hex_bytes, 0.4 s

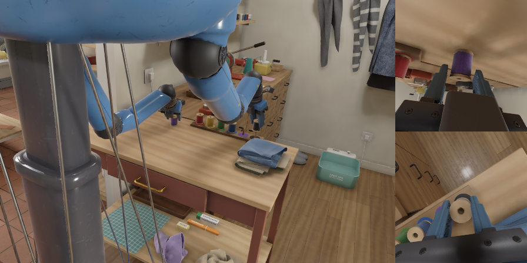R 307 506 1247, 28 93 24, 65 0 -76, 34. L -79 553 1366, 12 74 66, -99 0 17, 47. Base. Camera 1419, 3 42 91, 100 -7 0

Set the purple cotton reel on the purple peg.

7CA801884800800800B2B7FF803802800800800874800800800
